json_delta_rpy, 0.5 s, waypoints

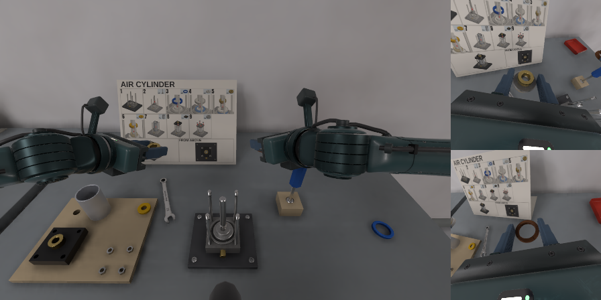R 498 -95 223, 81 30 -50, 35 -94 0, 47. L 492 173 208, 77 -40 -50, -46 -89 0, 47. Base. Head 0 38. Camera 117 0 496, 79 0 -62, 0 -100 0

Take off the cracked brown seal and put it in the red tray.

{"right": {"position": {"x": -1.2, "y": -0.1, "z": 0.8}, "rotation": {"roll": 0.0, "pitch": -0.1, "yaw": 0.0}, "grip": 0.34}, "left": {"position": {"x": -1.2, "y": 0.1, "z": 1.0}, "rotation": {"roll": 0.0, "pitch": -0.2, "yaw": 0.0}, "grip": 0.34}, "base": {"forward": -2.4, "left": 0.0, "turn_left": 0.0}, "head": {"pan": 0.1, "tilt": -0.1}}
